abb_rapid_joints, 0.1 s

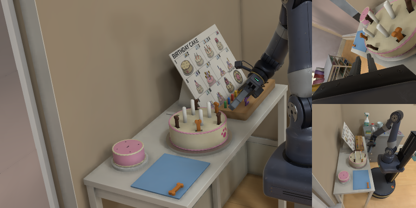R joints 45 16 125 55 79 -102, 324 -11 986, 36 79 -50, 55 -61 -57, 21. Torso joints 465. Base. Camera -323 1450 1740, 50 -76 -41, -85 -51 -11
MoveAbsJ [45.5,16.4,124.5,55.4,79.1,-101.8], vmax, fine, tool0;
g_MoveTo 20.6;
Set_torso [464.5];
Set_base [0.0,0.0,0.0];

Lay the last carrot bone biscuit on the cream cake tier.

MoveAbsJ [39.4,13.6,128.7,57.9,76.4,-86.4], vmax, fine, tool0;
Set_base [0.0,-0.1,0.0];
